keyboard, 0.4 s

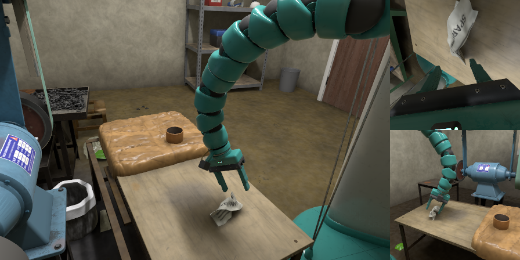R 155 529 645, 42 88 -19, -78 47 42, 68. Camera 598, 2 46 89, 100 -5 0

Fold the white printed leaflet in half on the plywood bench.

> r1 s1 j2
